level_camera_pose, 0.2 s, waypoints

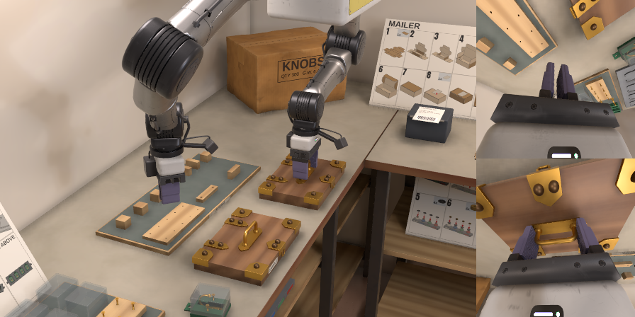R 169 797 1623, 1 100 0, -41 1 -91, 66. L -152 702 1301, 0 100 0, 30 0 -95, 9. Base. Camera 1648, 0 43 90, 100 1 0
R542699656501600500459501409066 L462675575500600500530500405009 B500500500

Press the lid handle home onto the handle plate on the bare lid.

R542700656501600500460501409056 L462675575501600500530500405010
